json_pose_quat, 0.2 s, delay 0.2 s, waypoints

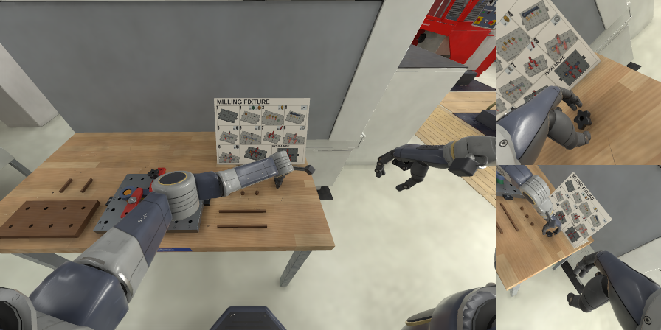R 434 -398 1093, 0 1 -100, 90 44 0, 41, tips 15 19 124, 24 74 125, 7 75 126, -10 40 66, -21 39 60. L 610 -133 879, 0 0 -100, -99 15 -1, 51, tips 15 -13 124, 23 -80 126, 6 -80 125, -10 -40 66, -22 -39 59. Base. Head 0 46. Camera 115 -3 1479, 70 0 -72, 0 -100 0
{"right": {"position": [0.434, -0.398, 1.093], "rotation": [0.002, -0.531, -0.847, -0.002], "gripper": 0.041, "thumb": [0.015, 0.019, 0.124], "index": [0.024, 0.074, 0.125], "middle": [0.007, 0.075, 0.126], "ring": [-0.010, 0.040, 0.066], "little": [-0.021, 0.039, 0.060]}, "left": {"position": [0.610, -0.133, 0.879], "rotation": [0.001, -0.652, 0.759, -0.003], "gripper": 0.051, "thumb": [0.015, -0.013, 0.124], "index": [0.023, -0.080, 0.126], "middle": [0.006, -0.080, 0.125], "ring": [-0.010, -0.040, 0.066], "little": [-0.022, -0.039, 0.059]}, "base": [0.000, 0.000, 0.000], "head": [-0.003, 0.798]}

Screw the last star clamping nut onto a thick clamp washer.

{"right": {"position": [0.434, -0.398, 1.092], "thumb": [0.016, 0.019, 0.124], "ring": [-0.010, 0.040, 0.065]}, "left": {"position": [0.610, -0.133, 0.878], "gripper": 0.042, "thumb": [0.015, -0.018, 0.124], "index": [0.023, -0.075, 0.126], "middle": [0.006, -0.075, 0.125], "little": [-0.021, -0.039, 0.059]}, "head": [-0.016, 0.800]}
